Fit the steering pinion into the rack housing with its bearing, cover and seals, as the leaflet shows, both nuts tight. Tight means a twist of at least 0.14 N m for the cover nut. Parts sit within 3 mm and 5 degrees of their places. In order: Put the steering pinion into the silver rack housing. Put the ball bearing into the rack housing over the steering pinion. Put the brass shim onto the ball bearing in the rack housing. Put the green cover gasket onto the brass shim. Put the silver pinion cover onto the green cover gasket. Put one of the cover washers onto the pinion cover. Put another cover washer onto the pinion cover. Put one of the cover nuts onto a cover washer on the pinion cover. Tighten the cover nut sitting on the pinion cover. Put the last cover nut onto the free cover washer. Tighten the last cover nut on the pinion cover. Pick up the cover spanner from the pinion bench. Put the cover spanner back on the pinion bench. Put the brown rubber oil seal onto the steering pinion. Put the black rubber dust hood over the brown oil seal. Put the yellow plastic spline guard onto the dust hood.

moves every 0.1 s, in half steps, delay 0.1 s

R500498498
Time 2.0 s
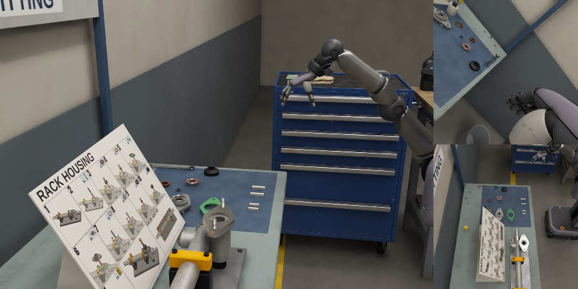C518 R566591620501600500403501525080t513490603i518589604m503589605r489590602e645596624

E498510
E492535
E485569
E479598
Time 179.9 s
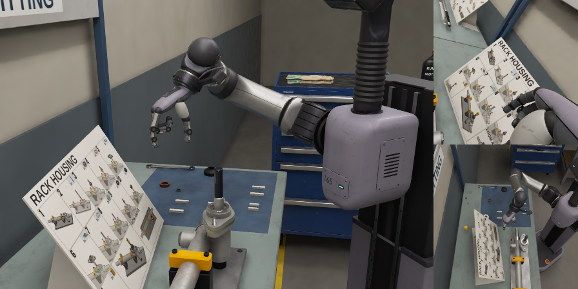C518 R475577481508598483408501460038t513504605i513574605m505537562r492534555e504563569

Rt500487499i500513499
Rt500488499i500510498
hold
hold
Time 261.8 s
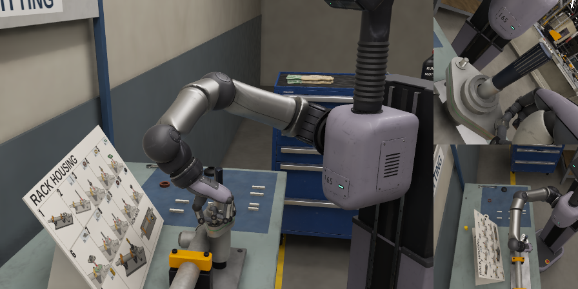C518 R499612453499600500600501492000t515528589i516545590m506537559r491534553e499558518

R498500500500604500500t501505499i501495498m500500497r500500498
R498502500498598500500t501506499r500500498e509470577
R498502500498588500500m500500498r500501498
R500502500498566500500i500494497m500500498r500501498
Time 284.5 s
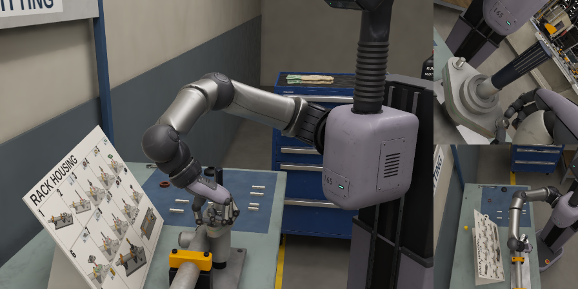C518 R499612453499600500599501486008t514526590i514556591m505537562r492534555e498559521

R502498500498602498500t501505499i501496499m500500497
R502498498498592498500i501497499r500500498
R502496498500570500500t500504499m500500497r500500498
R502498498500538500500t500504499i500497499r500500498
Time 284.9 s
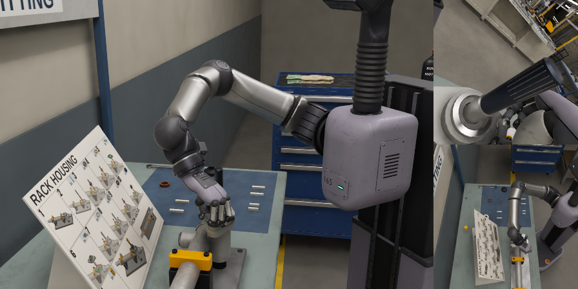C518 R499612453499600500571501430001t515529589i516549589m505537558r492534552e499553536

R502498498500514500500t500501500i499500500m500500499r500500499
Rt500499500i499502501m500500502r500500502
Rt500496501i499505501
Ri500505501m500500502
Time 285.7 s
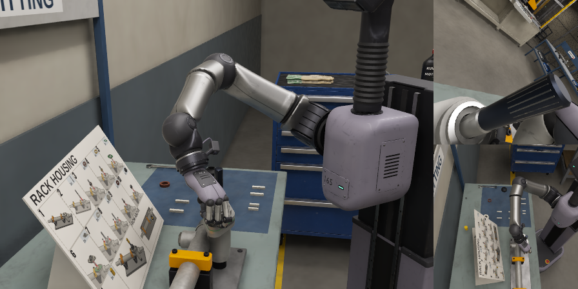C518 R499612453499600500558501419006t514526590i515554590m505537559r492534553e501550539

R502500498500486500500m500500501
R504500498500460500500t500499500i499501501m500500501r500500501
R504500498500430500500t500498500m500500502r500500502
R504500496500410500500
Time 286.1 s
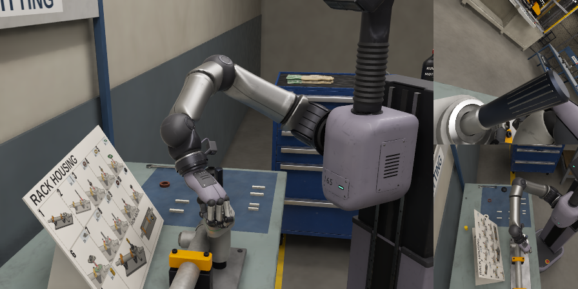C518 R499612453499600500566501425008t514525590i515554590m505537560r492534554e500552537

R504500496500400500500t500499501
R504500496500396500500
R504500498500400500500
R506500499500408500500
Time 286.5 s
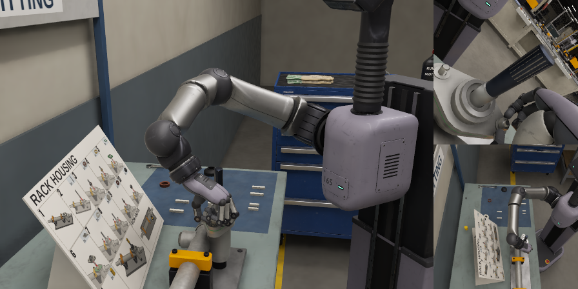C518 R499612453499600499597501475010t514523590i514556591m505537562r492534555e498558524

R504500500502430500500
R502500502502460500500i500499500
hold
R500500504
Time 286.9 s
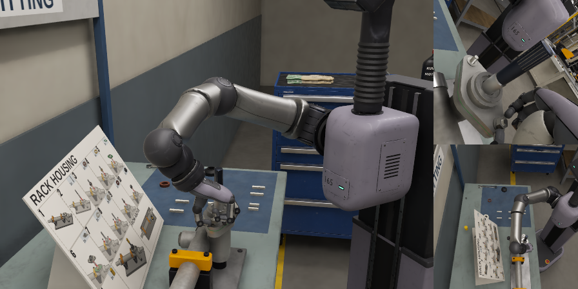C518 R499612453500600499598500521010t514524590i514557592m505537562r492534555e500561513

hold
hold
Rt500504500
hold
R500500502500506500500
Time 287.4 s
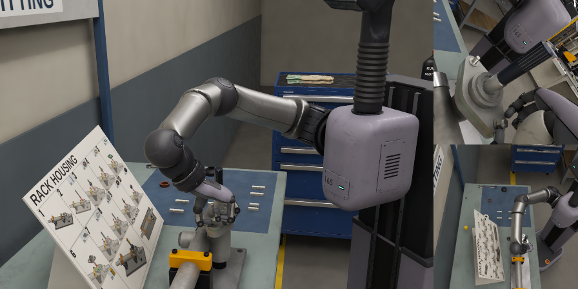C518 R499612453500600500597500523010t514524591i514557592m505537562r492534555e500561513

R500500502500528500500
R500500502500556502500t500498500e486494549
R500500502500582502500t501500499i501495498m500500499r500500499
R500498502498596500500t501503498i501493497m500500497r500500497
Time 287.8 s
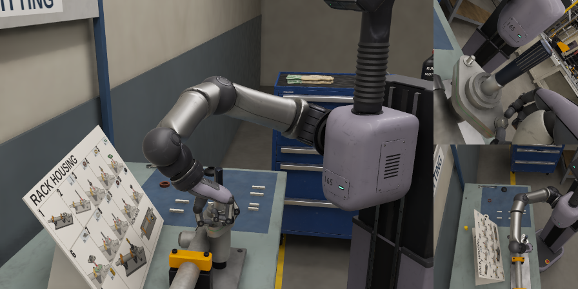C518 R499612453499600500600501507008t514526590i514557592m505537562r492534555e499560516

R500498502498604500500t501505498i501493497
R498498500498606500500t501505498m500500497
R500498500498598500500t501505499m500500497r500500498
R502496498498584498500i500497500r500500498
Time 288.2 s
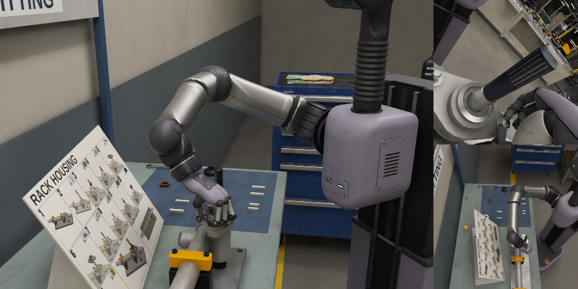C518 R498612453498600500585501447003t515528589i515550590m505537559r492534552e498555531

R504498498498554498500m500500497r500500498
Rt500503499i500498500r500500498
R502500498t500501499i500501500m500500501r500501500
Rt500497501i499504501m500499504r500500503
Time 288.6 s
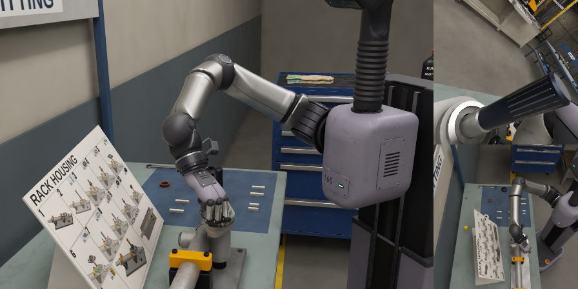C518 R499612453499600500559500419001t515529589i516548590m506537556r492534550e500550539

Rt500494502i499507502m500499506r500499505
Rt500494502i499506502m500500505r500500505
Rt499495502r500500503
R502500498502496500500t500496501
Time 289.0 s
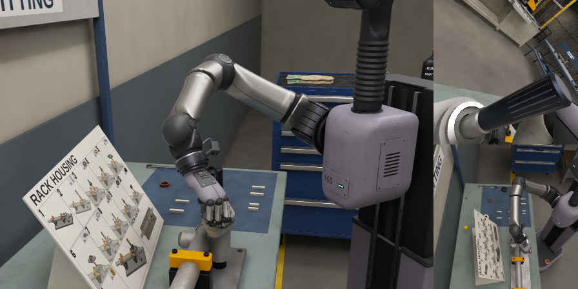C518 R499612453500600500558500419007t515525590i515554591m506536561r492533554e500550539

R502500498502472502500
R504500498500444502500
R504500496500418500500t500501500
R506500497500404500500
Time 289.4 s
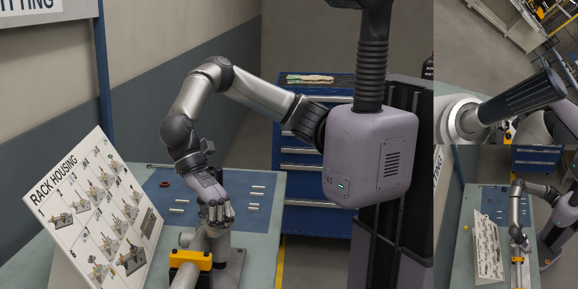C518 R499612453499600500570501429011t515522591i514556592m506537562r492534556e499552536

R506500497500398500500
R506498499500396500500
R504498500500404500500
R504500500502418500500
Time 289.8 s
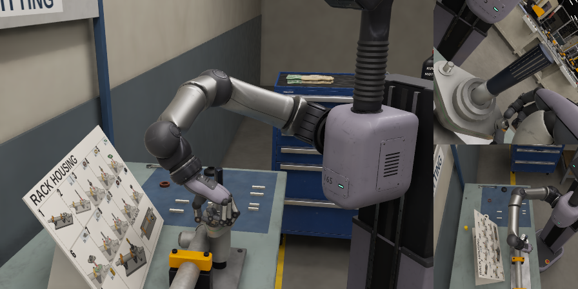C518 R499612453499600499599501483010t515523591i514556592m506537562r492534556e498558522

R504500502502446500500
R502500502
hold
hold
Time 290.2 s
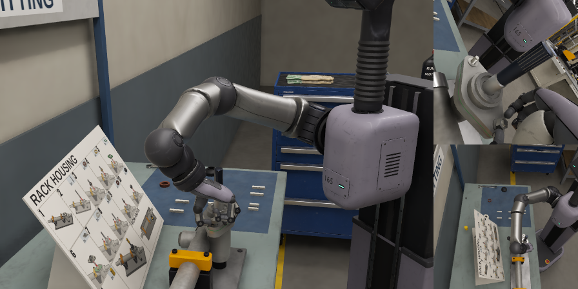C518 R499612453500600499598501522011t515523591i514557592m506537563r492534556e499560513

hold
Rt500504500
hold
R500498502500504500500t500504500
R500500502500528500500e492504523
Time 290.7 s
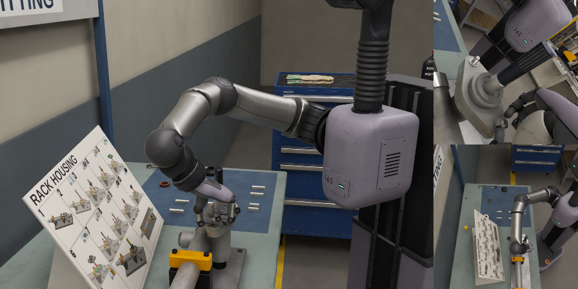C518 R499612453499600499598501522009t515525591i514557592m506537563r492534556e499560513

R500500502500556500500
R500500502500582500500t500499500
R500498502500596500500t500500499i501496498m500500499r500500499
R500500500498604500500t501502498i501494497m500500497r500500498
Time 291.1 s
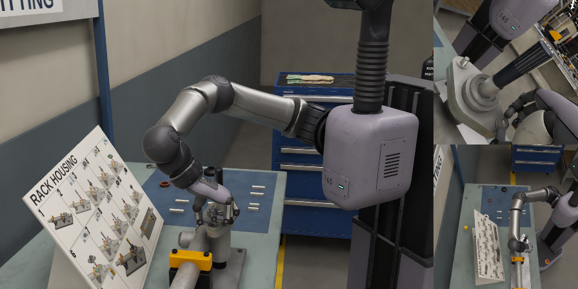C518 R499612453499600500600501494007t514526590i514556592m506537562r492534556e498560520

R500498498498606500500t501505498i501493497r500500497
R498498500498598500500m500500497
R500498500498584500500t500505499m500500497r500500498
R502498498498554500500t500504499i500497500r500500498
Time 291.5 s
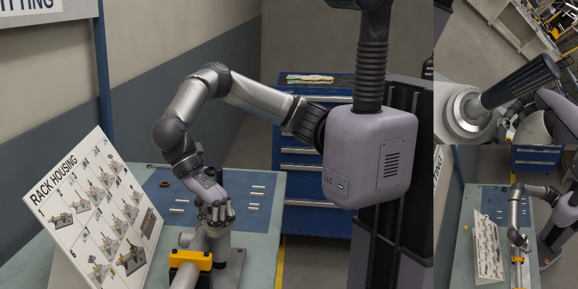C518 R498612453499600500576501435003t515527589i515551589m506537559r492534553e499554534

R502498498500526500500m500500498r500500498
Rt501502499i500500501m499500500r500500499
Rt500497501i499504501m499500503r500500503
R502500498t500493502i499507502m500500505r500500504
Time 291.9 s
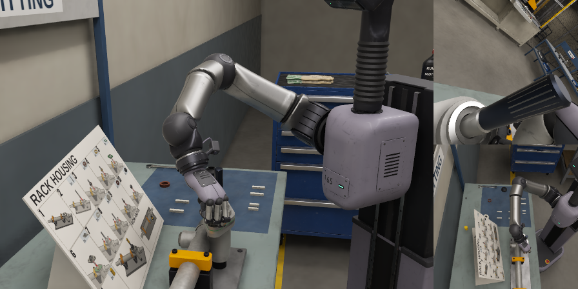C518 R498612453499600500558501419000t515530589i516549590m505537557r492534551e501550539

Rr500500504
hold
R502500498500494500500m500500501
R504500498500472500500
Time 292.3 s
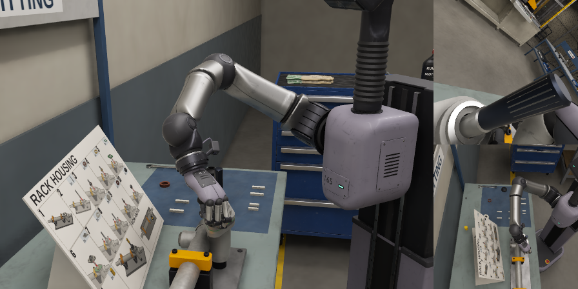C518 R498612453499600500558501419010t515523591i515555592m506537562r492534555e501550539

R504500498500444500500
R504500498500420500500
R504500496500404500500
R504500496500396500500
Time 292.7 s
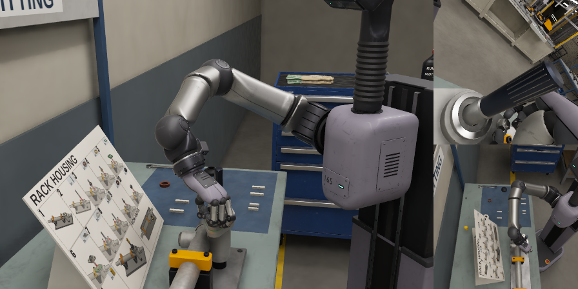C518 R499612453499600500579501439010t515523591i515556592m505537562r492534555e498554534

R506500497500396500500
R506500499502404500500
R504498500502418500500e508522432
R504498500502446500500
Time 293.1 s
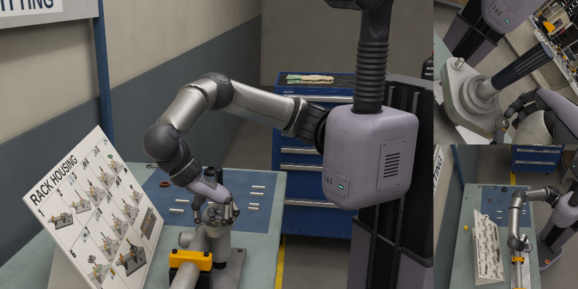C518 R499612453499600499600501498011t515523591i514557592m505537562r492534555e498559519

hold
R500500502
R500500502500500500500
hold
